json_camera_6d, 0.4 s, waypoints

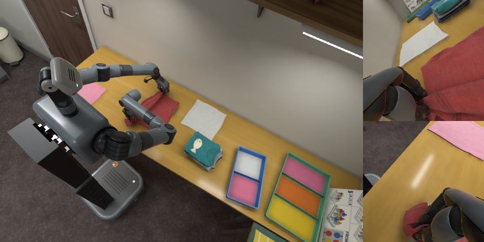R -342 -11 1408, 21 79 58, -80 -20 56, 0, tips 15 40 124, 24 51 125, 6 50 126, -13 48 121. L -143 -219 1560, -11 49 86, -94 -34 7, 0, tips 16 -45 121, 25 -59 124, 6 -58 124, -13 -54 121. Base. Camera 2115, 11 -50 -86
{"right": {"position": [-0.342, -0.011, 1.408], "rotation": [-0.562, 0.583, -0.587, -0.801, -0.204, 0.563], "gripper": 0.000, "thumb": [0.015, 0.040, 0.124], "index": [0.024, 0.051, 0.125], "middle": [0.006, 0.050, 0.126], "ring": [-0.013, 0.048, 0.121]}, "left": {"position": [-0.143, -0.219, 1.560], "rotation": [-0.328, 0.801, -0.501, -0.938, -0.338, 0.074], "gripper": 0.000, "thumb": [0.016, -0.045, 0.121], "index": [0.025, -0.059, 0.124], "middle": [0.006, -0.058, 0.124], "ring": [-0.013, -0.054, 0.121]}, "base": [0.000, 0.000, 0.000]}

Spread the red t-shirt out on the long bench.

{"right": {"position": [-0.344, -0.012, 1.408], "rotation": [-0.562, 0.582, -0.588, -0.801, -0.205, 0.562], "gripper": 0.000, "thumb": [0.023, 0.079, 0.102], "index": [0.022, 0.026, 0.112], "middle": [0.006, 0.038, 0.119], "ring": [-0.013, 0.048, 0.121]}, "left": {"position": [-0.145, -0.220, 1.560], "rotation": [-0.329, 0.802, -0.499, -0.938, -0.338, 0.075], "gripper": 0.000, "thumb": [0.022, -0.072, 0.105], "index": [0.023, -0.038, 0.115], "middle": [0.006, -0.050, 0.119], "ring": [-0.013, -0.055, 0.121]}, "base": [0.000, 0.000, 0.001]}
